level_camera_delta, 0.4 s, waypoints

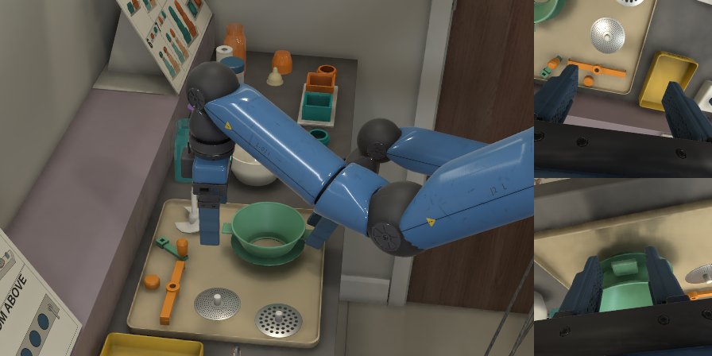R 114 973 1219, -42 91 4, -9 0 -100, 48. L -60 811 1048, 0 100 0, -6 0 -100, 94. Base. Camera 1034, 2 58 82, 100 -3 0

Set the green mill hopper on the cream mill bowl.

R489519501 L500500500
